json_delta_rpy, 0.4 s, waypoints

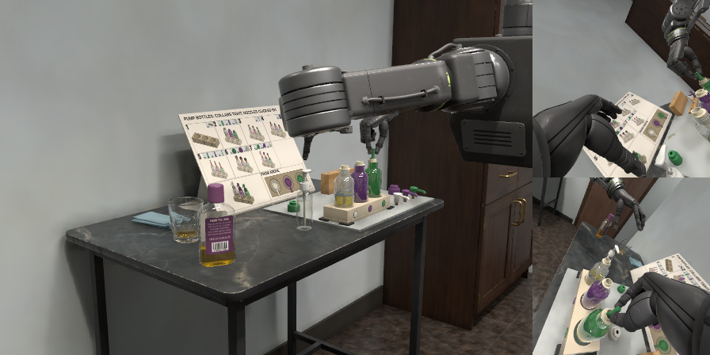R 443 -128 170, 0 7 -100, 49 87 6, 1, tips 13 29 105, 14 48 106, 5 37 58, -8 34 51, -18 34 46. L 476 135 220, 47 -43 -77, -57 51 -64, 80, tips 13 7 104, 18 -86 105, 3 -85 106, -11 -86 103, -24 -86 87. Base. Camera -310 1153 397, 65 -73 -20, -75 -66 -1

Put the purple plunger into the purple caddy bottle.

{"right": {"position": {"x": -0.1, "y": 0.1, "z": 0.0}, "grip": 0.15, "thumb": {"thumb_x": 0.0, "thumb_y": -7.3, "thumb_z": 0.1}, "index": {"index_x": -1.0, "index_y": 8.6, "index_z": -1.0}, "middle": {"middle_x": 0.0, "middle_y": -1.0, "middle_z": 3.0}, "ring": {"ring_x": 0.0, "ring_y": 0.0, "ring_z": 2.0}, "little": {"little_x": 0.0, "little_y": -1.0, "little_z": 2.0}}, "left": {"position": {"x": -0.1, "y": -0.1, "z": 0.1}, "rotation": {"roll": -0.1, "pitch": -0.1, "yaw": 0.0}, "thumb": {"thumb_x": 0.6, "thumb_y": 0.3, "thumb_z": 0.2}, "index": {"index_x": 0.0, "index_y": 0.0, "index_z": 0.1}, "middle": {"middle_x": 0.0, "middle_y": -0.2, "middle_z": 0.0}, "ring": {"ring_x": 0.0, "ring_y": -0.2, "ring_z": 0.0}, "little": {"little_x": 0.1, "little_y": -0.1, "little_z": 0.3}}, "base": {"forward": -0.1, "left": -0.2, "turn_left": 0.0}}
